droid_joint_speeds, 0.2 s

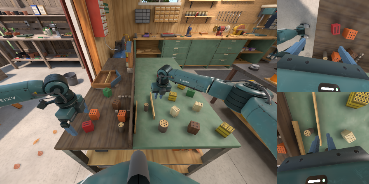R joints 80 24 -88 70 -105 78 40, 594 -133 142, 17 1 -98, 13 -99 1, 24. L joints 93 67 -99 122 -92 84 -35, 377 272 188, 0 0 -100, 100 -1 0, 110. Torso joints 468. Base. Head 0 40. Camera 115 0 586, 77 0 -64, 0 -100 0

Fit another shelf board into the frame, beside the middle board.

[-0.08, -0.50, -0.01, -0.79, -0.12, -0.20, 0.16, 0.77, 0.00, 0.00, 0.00, 0.00, 0.00, 0.00, 0.00, 0.00, 0.000, 0.000, 0.000, 0.00, 0.00, 0.00]
